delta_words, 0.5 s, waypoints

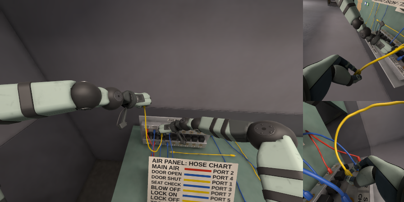R 69 567 420, -11 94 32, -99 -14 7, 3, tips 13 28 104, 14 50 105, 6 38 53, -9 36 46. L -37 297 383, -7 76 65, -95 14 -27, 3, tips 13 -29 105, 13 -50 105, 5 -38 53, -8 -36 47. Base. Camera 1598, 0 58 82, 100 0 0

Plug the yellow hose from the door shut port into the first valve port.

R up 3 away 2 close 3t501510497i501491497r500500500 L right 0 ccw 1 close 3t501488496i502512496m500500500r500501501 B500500500
